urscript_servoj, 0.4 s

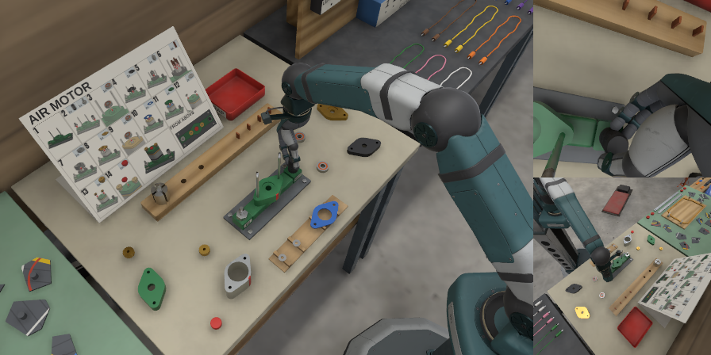R joints 53 48 73 59 21, 426 -443 65, -16 58 -80, 22 -77 -60, 29, tips 15 23 124, 22 66 125, 4 67 125. Torso joints 630. Base. Camera 514 238 964, -2 -58 -82, -100 3 0
servoj([0.9264, 0.8389, 1.2796, 1.0211, 0.3728])
rq_move(179)
set_thumb([0.015, 0.023, 0.124])
set_index([0.022, 0.066, 0.125])
set_middle([0.004, 0.067, 0.125])
set_torso([0.630])
set_base([0.000, 0.000, 0.0000])

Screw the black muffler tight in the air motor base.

servoj([0.9533, 0.7478, 1.4522, 0.9426, 1.2883])
rq_move(220)
set_thumb([0.019, 0.050, 0.116])
set_index([0.021, 0.052, 0.121])
set_middle([0.005, 0.060, 0.123])
set_base([0.000, 0.000, -0.0003])
